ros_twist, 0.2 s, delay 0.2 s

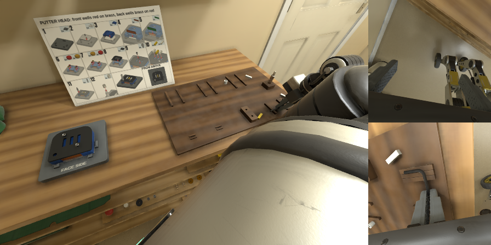R 134 -594 26, 30 -12 -95, -88 34 -32, 4. L 310 342 224, 0 0 -100, -7 -100 0, 110. Base. Head -44 51. Camera 95 -52 430, 46 -44 -78, -69 -72 0

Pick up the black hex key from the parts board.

right_twist: {linear: {x: -0.001, y: -0.003, z: 0.032}, angular: {x: 0.00, y: 0.00, z: 0.00}}
right_gripper: {position: 0.000}
left_twist: {linear: {x: 0.000, y: 0.000, z: 0.000}, angular: {x: 0.00, y: 0.00, z: 0.00}}
left_gripper: {position: 0.110}
cmd_vel: {linear: {x: 0.000, y: 0.000}, angular: {z: 0.00}}
head: {pan: 0.00, tilt: 0.00}
